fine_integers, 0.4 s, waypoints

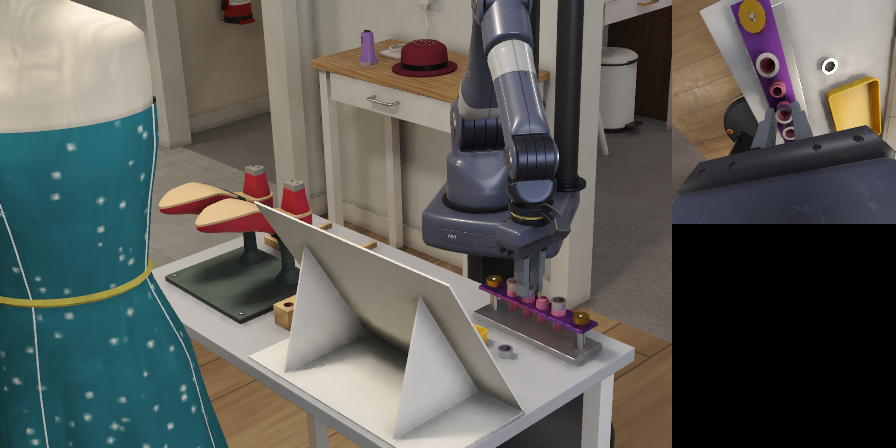R 515 192 884, 0 0 -100, 87 -50 0, 23. Camera 2017 480 1663, -85 -35 -40, -36 93 -6
51450,19196,88363,27181,15721,41,2314

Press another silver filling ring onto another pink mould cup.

51539,19309,88806,27200,15728,-7,13
